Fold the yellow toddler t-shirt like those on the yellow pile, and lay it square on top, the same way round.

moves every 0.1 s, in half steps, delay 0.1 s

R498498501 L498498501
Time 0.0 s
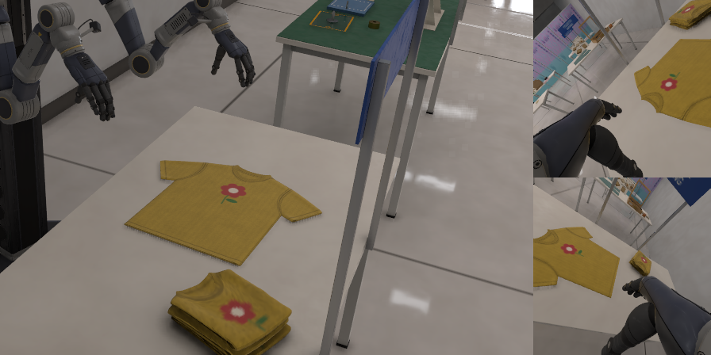C530 R411695660500600500581500442096t515488623i521606624m504606625r487607622l472604602e354711683 L494702749500600500419500558096t515512623i521394624m504394625r487393622l472396602e426708781

B503499501
B510496505
R499502498 L499500498 B519491510
B528487514
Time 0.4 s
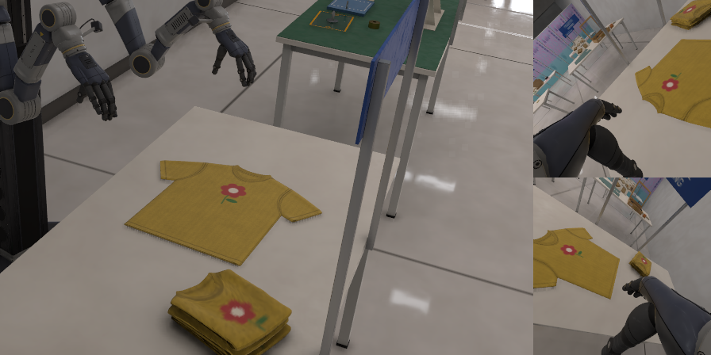C530 R415695658500600500582500443096t515488623i521606624m504606625r487607622l472604602e358710679 L496701748500600500418500557096t515512623i521394624m504394625r487393622l472396602e428708778

B537483517
B544480521
B548479524
B551478525
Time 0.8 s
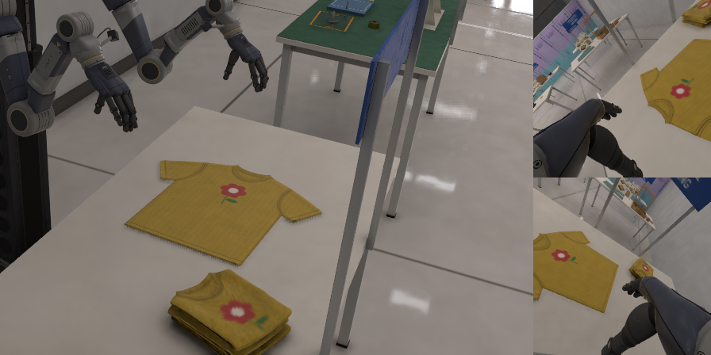C530 R432695644500600500586500448096t515488623i521606624m504606625r487607622l472604602e373711663 L507702739500600500414500552096t515512623i521394624m504394625r487393622l472396602e438708766

B554477526
B554477526
B551477525
B547479523
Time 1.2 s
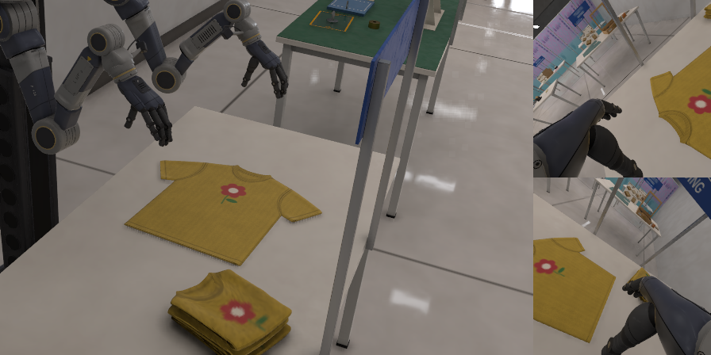C530 R455695630499600500589501455096t515488623i521606624m504606625r487607622l472604602e394711644 L522702731500600500411500545096t515512623i521394624m504394625r487393622l472396602e450708752

B542481520
B535484517
R496496505 B527488514
B518492509
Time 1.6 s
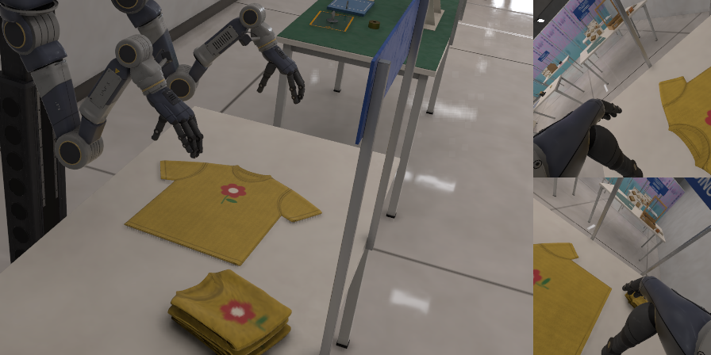C530 R471695621499600500592501460096t515488623i521606624m504606625r487607622l472604602e410711632 L533702725500600501408500540096t515512623i521394624m504394625r487393622l472396602e460708743

B509496504
hold
hold
hold
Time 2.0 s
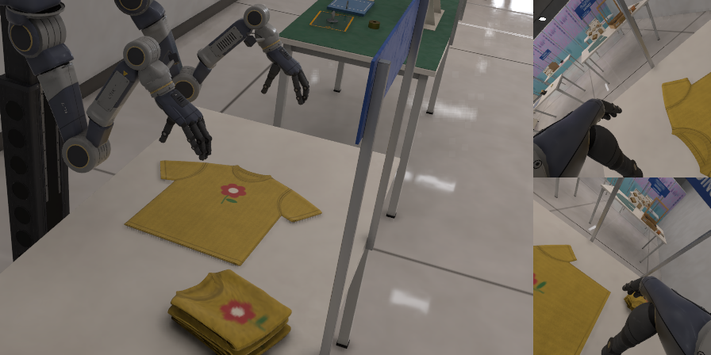C530 R473695621500600500592500461096t515488623i521606624m504606625r487607622l472604602e412711631 L534701725500600500408500539096t515512623i521394624m504394625r487393622l472396602e461708742

hold
hold
hold
hold
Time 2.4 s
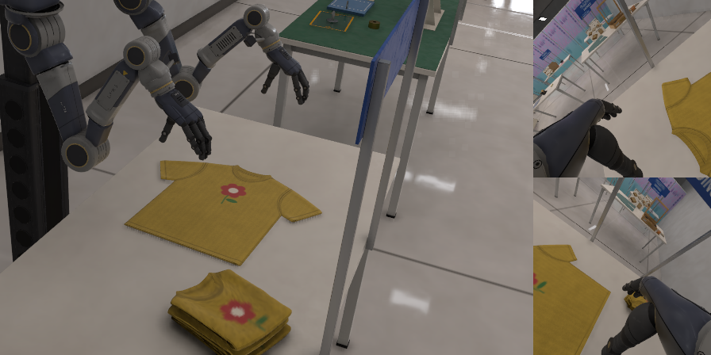C530 R473695621499600500592501461096t515488623i521606624m504606625r487607622l472604602e412710631 L534702725500600500408500539096t515512623i521394624m504394625r487393622l472396602e461708742

hold
R512506492t500505501i500495501m500494500r500494500l500496502 L502500477t500495501i500505501m500506500r500506500l500504502
R532514483t500511501i500488501m500488500r500488500l500491505 L510502451t500489501i500512501m500512500r500512500l500509505
R543520475t500511501i500487501m500488500r500488500l500492504 L515504430t500489501i500513501m500512500r500512500
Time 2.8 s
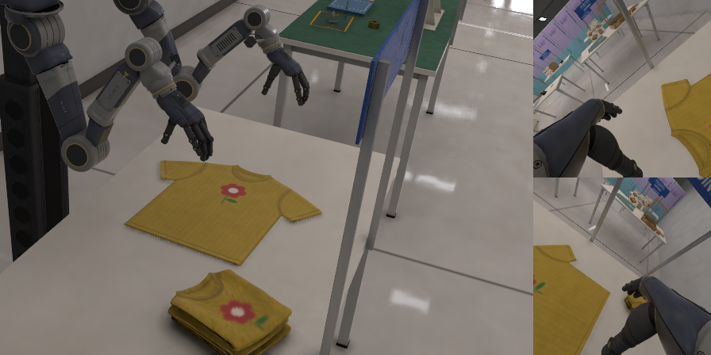C530 R477696619500600500592500461092t515493624i521600625m504601625r488601622l472600604e412710630 L535702720500600500408500539092t515507624i521400625m504399625r487399622l472400604e462707740

R549524472t500513500i500488500m500488500r500488500l500494503 L517506421t500487500i500512500m500512500r500512500l501506503
R551528473t500512500i500489500m500488500r500488500l501492503 L519510411t500488500i500511500m500512500r500512500l501508503
R555534471t500512500i500489500m500488500r500488500l501492503 L519516406t500488500i500511500m500512500r500512500l501510502
R554542470t500513500i500489500m500488500r500488500l501490502 L521526406t500487500i500511500m500512500r500512500l500510502
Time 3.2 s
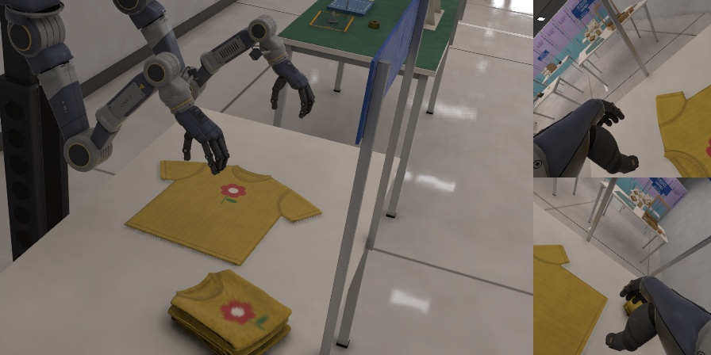C530 R489703612499600500592501461062t515508624i521584626m504585625r488585622l472591609e414709629 L540705701500600501408499539062t515492624i521416626m504415625r488414622l473410609e464705734

R554548470t500511500i500489500m500488500r500488500l500487500 L523536405t500488500i500511500m500512500r500512500l500513500
R553552472t500510500i500488500m500488500r500488500 L526542410t500490500i500505500m500505500r500505500l500511500
R550556476t500509500i500495500m500495500r500495500l499491499 L526546416t500498500i500505500m500505500r500505500l500504500
R542560482t500504500i500494500m500495500r500495500l500495500 L527552427t500498500i500503500m500503500r500503500l500503500
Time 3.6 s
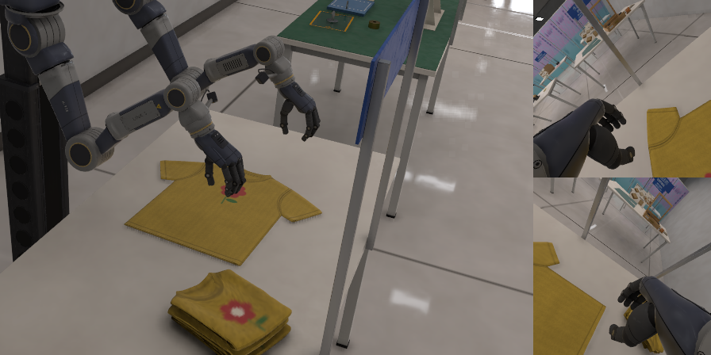C530 R501715606499600501592501461036t515521624i521571626m504572625r488572622l472577609e415708629 L545714680499600501408499539041t515480624i521425626m504424625r488424622l473424609e466702727

R535562485t500503500m500497500r500497500l500494500 L526554439m500502500
R526564490t500499500i500498500m500499500 L528554453t501488498i500507499m500504499
R520564495t500508498i500495499m500498499 L529554464t500497500i500502500m500501500
R515564499t500502500i500499500m500499500 L528560475t500501500i500499500
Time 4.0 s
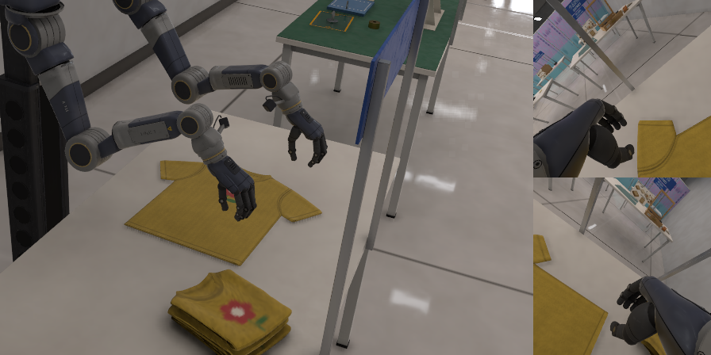C530 R507729603499600500592501461031t515524624i521568625m504570625r488569622l472571609e414709630 L551727668499600501408499539029t516474624i521431625m504429625r488427622l473425609e468699722

R511562499t500505499i500497499m500498499 L525564483
R507558501t501509498i500495499m500497499 L522564490i500498500
R505552502t500499500i500502500m500500501 L516562492
R503546501m500501501 L511556495
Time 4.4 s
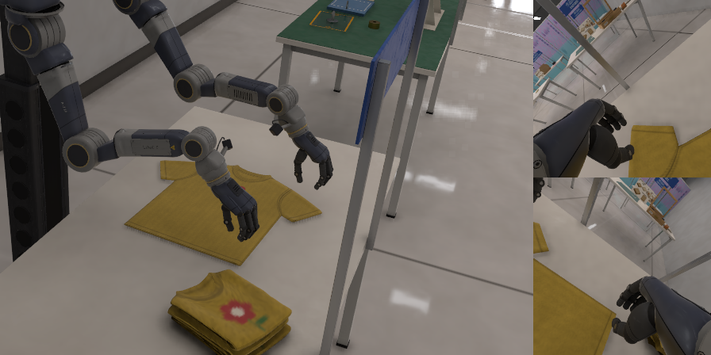C530 R510743603499600500592501461019t516532623i521564625m504567624r488569622l472571609e412710631 L556741665500600501408499539036t515479624i521428625m504428625r488427622l473425609e469697720

R503536501t499494502 L507546497
R501518502 L504524498
R498504501
L497498504
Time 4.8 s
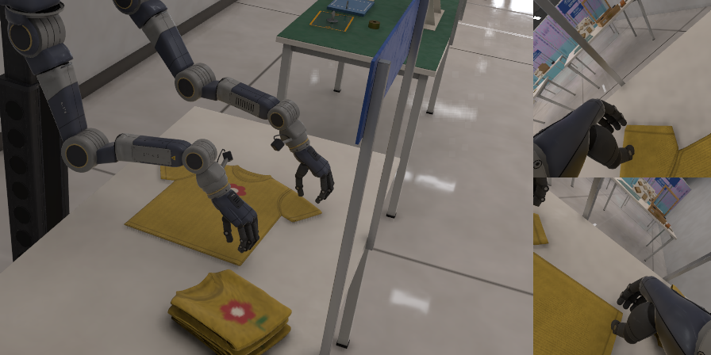C530 R510748603499600500592501461028t515526625i521568625m504569625r488569622l472571609e412711631 L558747664500600500408500539036t515479624i521428625m504428625r488427622l473425609e470696720

hold
hold
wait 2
R496496502
hold
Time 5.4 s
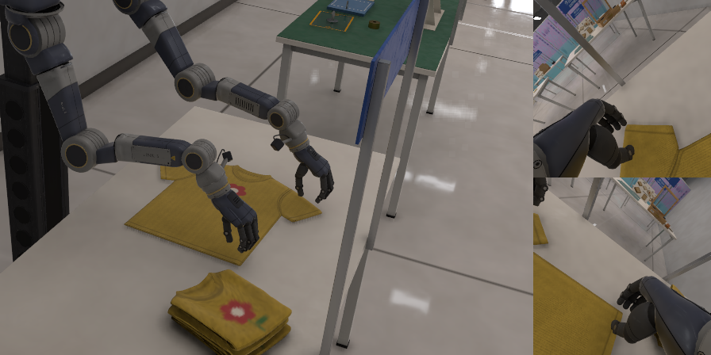C530 R510748603500600500592500461028t515526625i521568625m504569625r488569622l472571609e411711631 L558747664500600500408500539036t515479624i521428625m504428625r488427622l473425609e470696720

hold
hold
R498508501 L498506501
R497516504 L498514501
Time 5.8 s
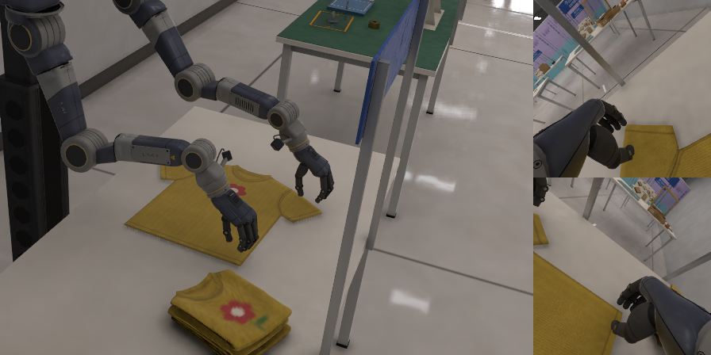C530 R510748603500600500592500461028t515526625i521568625m504569625r488569622l472571609e411711632 L558748664500600500408500539036t515479624i521428625m504428625r488427622l473425609e470696720

R497522504 L498520501
R496526502 L496524502
R495526503 L496524500
R496518502 L496520500
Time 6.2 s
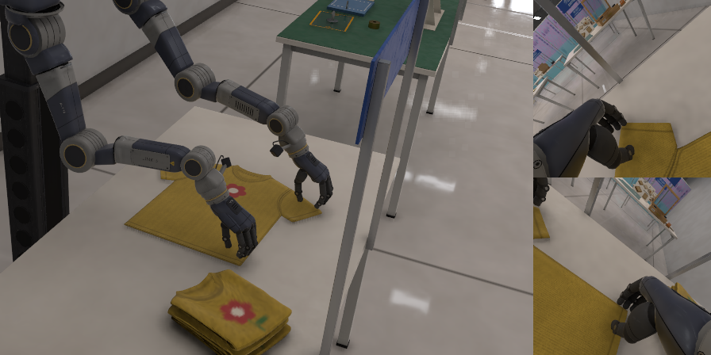C530 R510754603500600500592500461028t515526625i521568625m504569625r488569622l472571609e410712632 L558754664500600500408500539036t515479624i521428625m504428625r488427622l473425609e469696719

R496510502 L496508502
hold
R498498501
hold
L498500501
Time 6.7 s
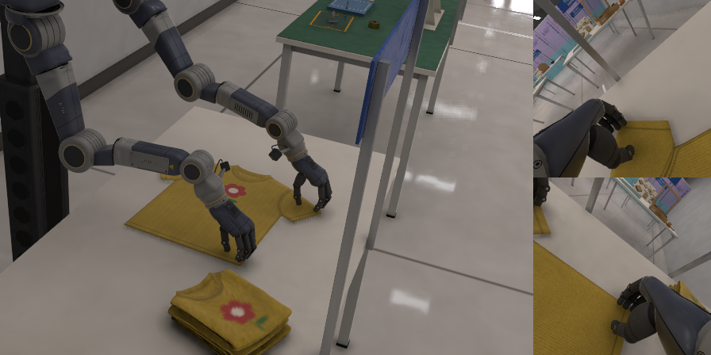C530 R510755603500600500592500461028t515526625i521568625m504569625r488569622l472571609e410712632 L557755664500600500408500539036t515479624i521428625m504428625r488427622l473425609e469696719

R498502501 L498504501
R498506501 L498504501
R498506501 L498502501
hold
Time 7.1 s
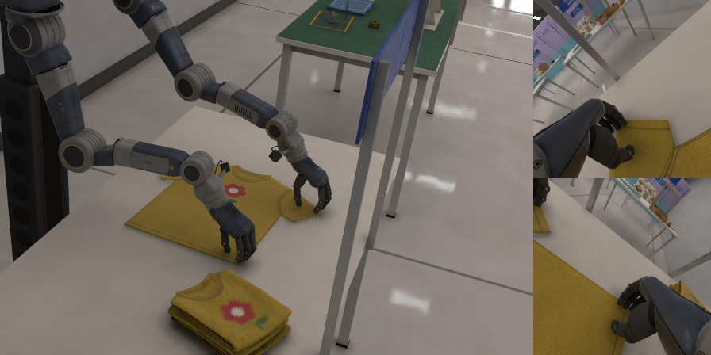C530 R510756603500600500592500461028t515526625i521568625m504569625r488569622l472571609e410712632 L558756664500600500408500539036t515479624i521428625m504428625r488427622l473425609e470696719

hold
R500502500 L499504503
R500506500 L499508503
L499506503
Lm500499500
